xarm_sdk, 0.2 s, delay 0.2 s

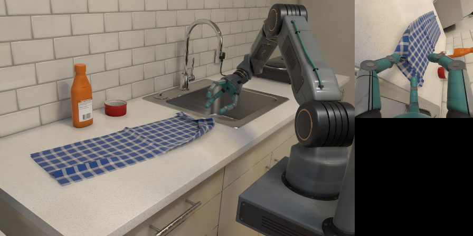R 512 -193 998, 17 84 -52, 91 7 41, 68, tips 0 -42 147, 37 21 146, -36 21 147. Camera -139 882 1412, 56 -74 -36, -78 -62 5
arm.set_servo_cartesian([511.5, -192.7, 998.1, 141.7, -48.4, 125.0])
arm.set_gripper_position(407)
arm.move_thumb(0.0, -42.1, 146.8)
arm.move_index(36.5, 21.0, 146.5)
arm.move_middle(-36.1, 21.0, 146.5)

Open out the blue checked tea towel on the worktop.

arm.set_servo_cartesian([533.1, -197.6, 1026.5, 155.2, -33.4, 114.9])
arm.set_gripper_position(408)
arm.move_thumb(0.0, -42.2, 146.8)
arm.move_index(36.6, 21.1, 146.4)
arm.move_middle(-36.4, 21.1, 146.5)
